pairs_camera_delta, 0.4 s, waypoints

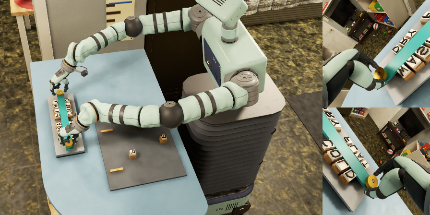R -439 -68 1757, -8 69 72, -87 29 -39, 22, tips 13 15 104, 13 63 105, 6 36 63. L -357 137 1568, -8 69 72, 97 -11 21, 15, tips 10 -20 104, 14 -58 105, 5 -37 59. Base. Camera 1308, 8 -69 -72

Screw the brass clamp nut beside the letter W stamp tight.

R: position x=+0 y=+0 z=+0 rotation rx=+0.0 ry=+0.1 rz=+0.1 grip=+1 thumb thumb_x=+0 thumb_y=+0 thumb_z=+0 index index_x=+0 index_y=+0 index_z=+0 middle middle_x=+0 middle_y=+0 middle_z=-1 | L: position x=+0 y=+0 z=+0 grip=-15 thumb thumb_x=-5 thumb_y=-14 thumb_z=-2 index index_x=+6 index_y=+13 index_z=-3 middle middle_x=+0 middle_y=+0 middle_z=+0 | base forward=+0 left=+0 turn_left=+0.0
